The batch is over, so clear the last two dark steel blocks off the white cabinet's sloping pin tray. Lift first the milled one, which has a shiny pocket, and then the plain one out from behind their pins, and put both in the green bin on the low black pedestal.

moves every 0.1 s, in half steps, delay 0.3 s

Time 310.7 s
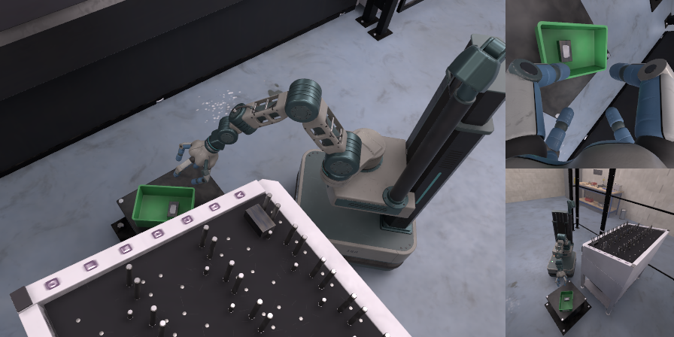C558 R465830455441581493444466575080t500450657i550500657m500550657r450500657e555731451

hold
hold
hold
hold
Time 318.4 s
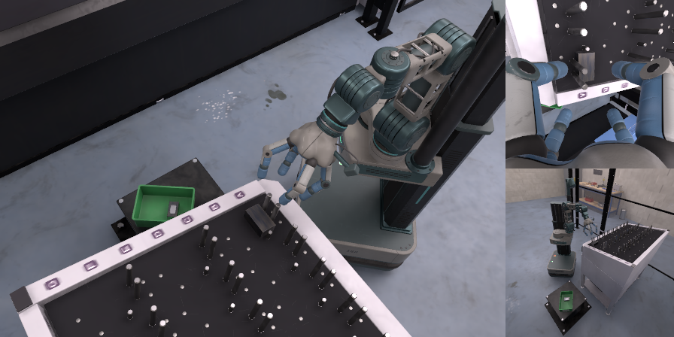C558 R533705365453582467412459524088t500446657i554500657m500554657r447500657e622661431

R471554479508500488500
R478550483505500492500
R482548488503500495500
R488542490502500497500
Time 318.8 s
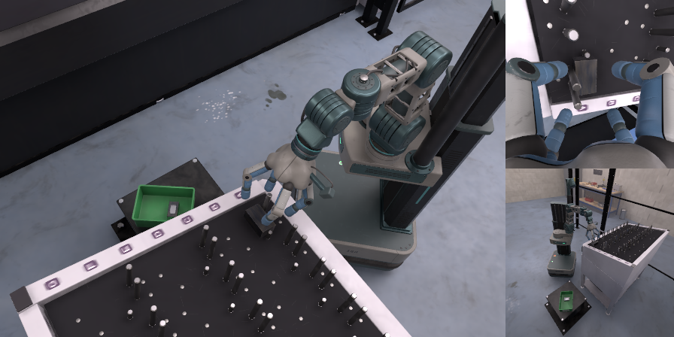C558 R525716359463589474408468521088t500446657i554500657m500554657r447500657e607662421

R490538493502500497500
R494522498
R498508499
hold
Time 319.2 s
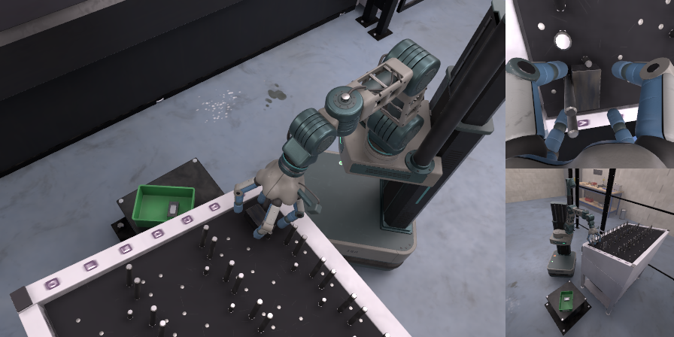C558 R522726357467592477406471520088t500446657i554500657m500554657r447500657e600664417

hold
hold
Rt500505500i495500500m500495500r505500500
hold
Rt500505500
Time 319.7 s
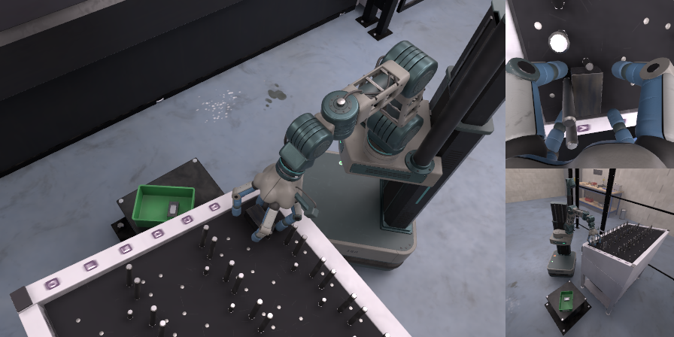C558 R521728356467592477406472520088t500446657i554500657m500554657r447500657e599665416

Rt500505500i495500500m500495500r504500500
Rt500505500i495500500m500495500r504500500
Rt500505500m500495500r504500500
Rt500499500i495500500m500495500r504500500
Ri495500500m500495500r504500500
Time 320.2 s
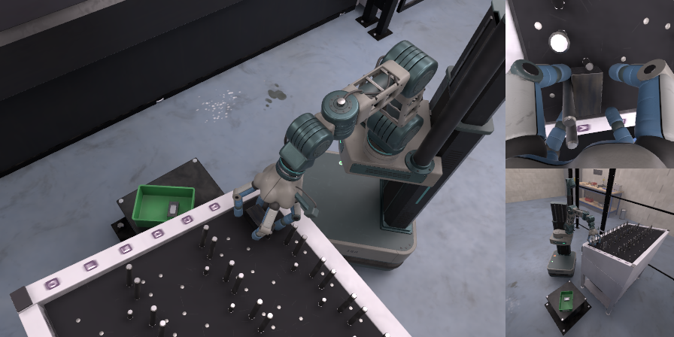C558 R521728356467592477406472520076t500453657i548500657m500548657r452500657e599665416

Ri495500500m500495500r499500500
Ri495500500m500495500
Ri495500500m500495500
Ri495500500m500495500
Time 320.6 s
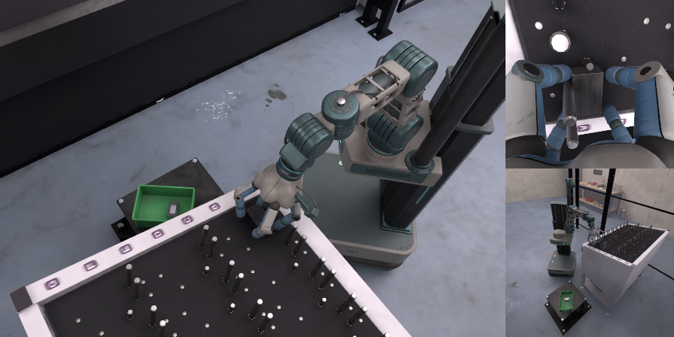C558 R521728356468592477406472520070t500453657i542500657m500542657r455500657e599665416

Ri496500500m500495500
Ri496500500m500495500
Ri495500500m500501500
Rt500503500i497500499m500496499r504500500
Rt500509498i488500496m500487495r514500497
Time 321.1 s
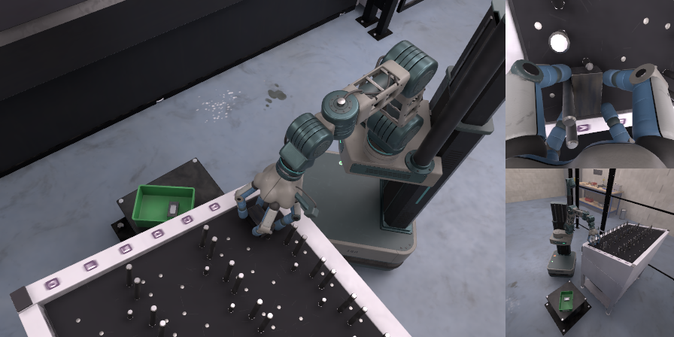C558 R521728356467592477406472520064t500452657i536500657m500535658r453500657e599665416

Rt500515496i480500492m500477491r523500494
Rt500516495i476500489m500475489r525500492
Rt500515496i477500490
Rm500477490
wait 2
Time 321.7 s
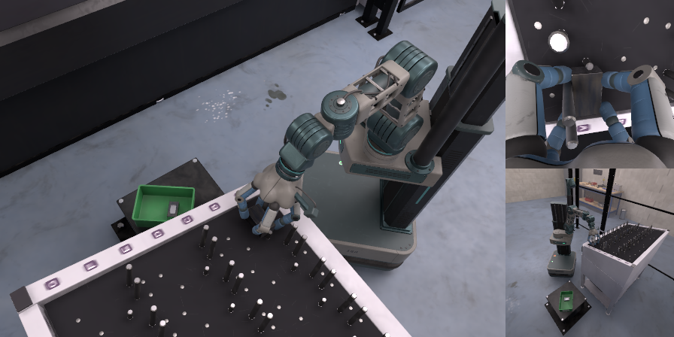C558 R521728356468592477406472520058t500456656i533500657m500533657r456500657e599665416

hold
R503498499
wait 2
R502480501
R505458503e509500501
R508430505495500504500
R513410509491500506500
R517392514487500508500
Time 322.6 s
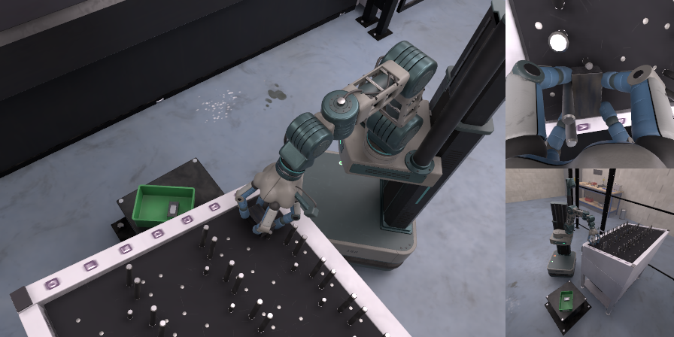C558 R521726356468592477406472520057t500456656i532500657m500533657r456500657e599665416

R516388520485500512500
R499398538484502513500
R477416557485506512500
R453446577488512511500
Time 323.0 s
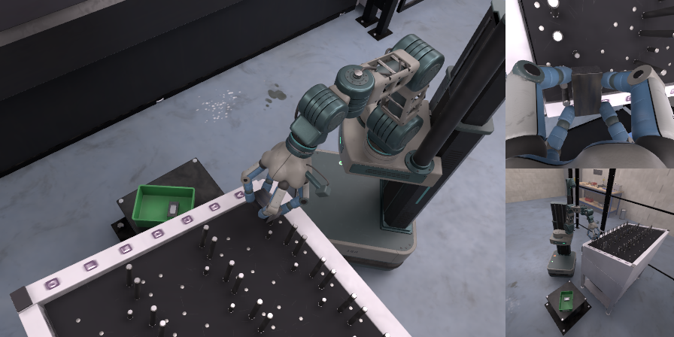C558 R524707358464589471407469522057t500456656i532500657m500532657r456500657e603663420

R435476584489514510500
R428498589491516506500
R425508590494516506500e484500518
R427516586494516506500
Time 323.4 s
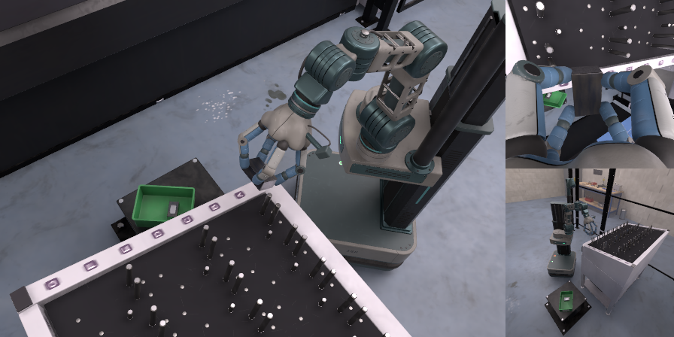C558 R518693370454582465412463530057t500456656i532500657m500532657r456500657e606662428

R429524583494518506500
R431536584495518504500
R435544582495518504500
R436552576496518502500
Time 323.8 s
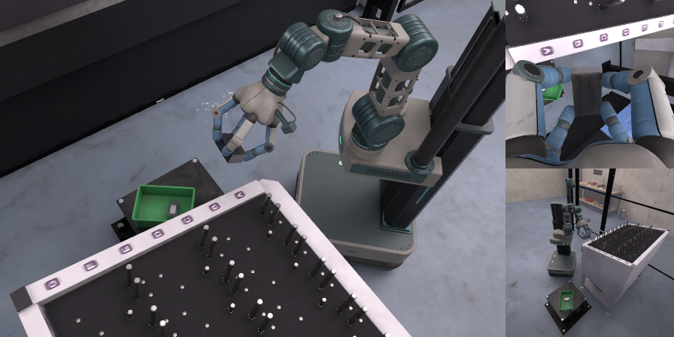C558 R502696388447578467418461541057t500456656i532500657m500532657r456500657e602661433

R438558574499518502500
R443564570499518502500
R444568568497518501500
R445572567497516501500
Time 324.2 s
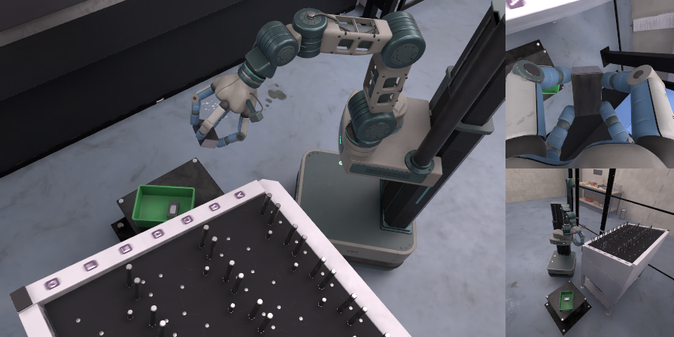C558 R488706404441576472424462553057t500456656i532500657m500532657r456500657e597662435

R446574565500516500500
R450574563500518500500
R448574562498518499500t500513497i478501491r523501493
R447576563498518499500i478501491r523501493
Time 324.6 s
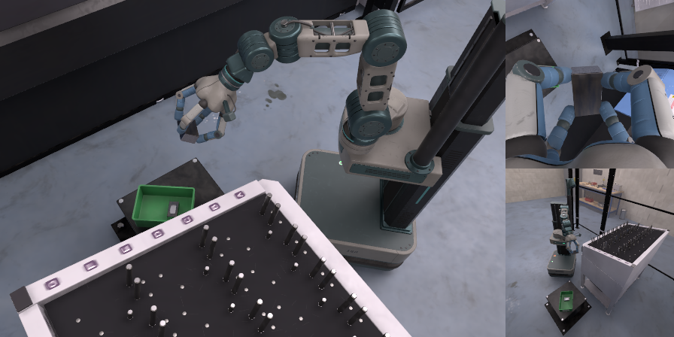C558 R475721418438575478431462562057t500456656i532500657m500532657r456500657e588662437

R447576563499516502500i478501491r524501493
R449572560499516502500i478501491m500478491r523501493e436528513
R452568555498516499500i478501491r523501493
R462556544498512499500i478501491r523501493
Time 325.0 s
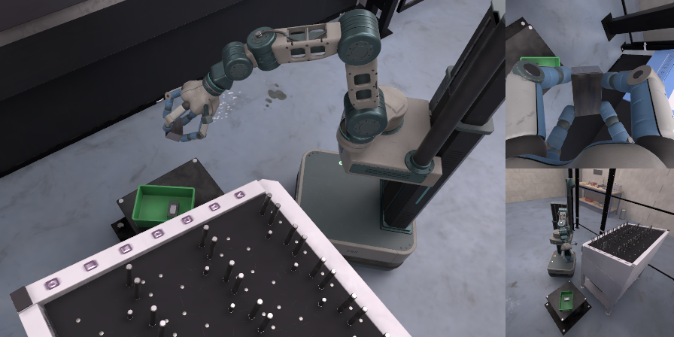C558 R464737432437576485440463571057t500456656i532500657m500532657r456500657e576665440

R470540535500510500500i478501491r523501493
R485518519i479501491r523501493
R495504504i479501491r523501493
R501496498i479501491r523501493
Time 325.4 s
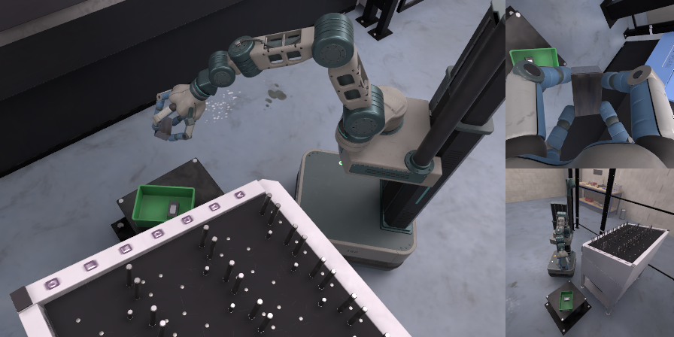C558 R454751443436576490447464577057t500456656i532500657m500532657r456500657e563670444

Ri478501491r523501493
R503496499499500502500i478501491r524501493
Ri479501491r524501493
Ri479501491r524502493
Ri479501491r524502492
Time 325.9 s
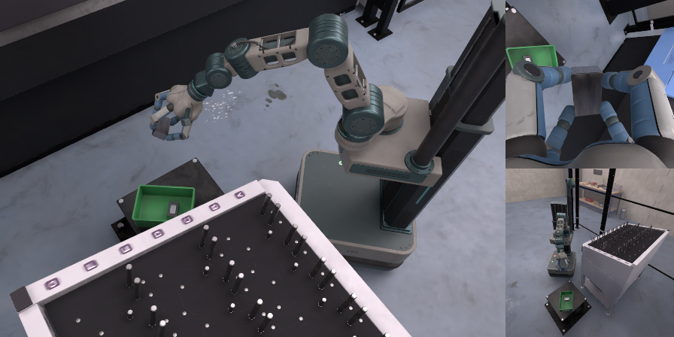C558 R453753444436576492448464577057t500456656i532500657m500532657r456500657e560672445

Ri478502491r524502492
R500502500i478502491r524502492
R500510500i479502491r524502492e501514498
R502518501i479502491r524502492e504524498
R503524499i479502491r524502492e506530499
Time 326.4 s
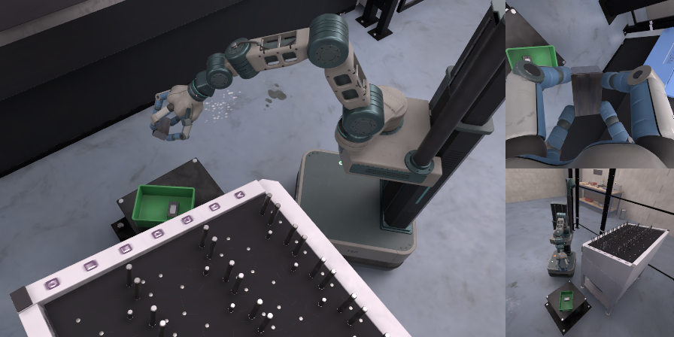C558 R453753444435576491448464578057t500456656i532500657m500532657r457500657e560672445

R502530501i478502491r524502492e503534499
R502538501i478502491r524502492e500538500
R502544501i479502491r524502492e499540502
R501548498i479502491r524502492e497542501
